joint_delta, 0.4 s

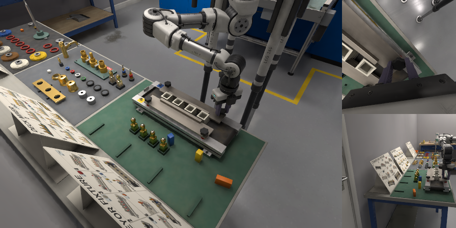R joints 45 94 -99 141 86 -81 -142, 516 129 99, 0 0 -100, -85 52 0, 32. Torso joints 680. Base. Camera 1120 323 715, -54 -42 -73, -61 79 0

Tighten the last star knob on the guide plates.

R501494502498498494608490 B500500500
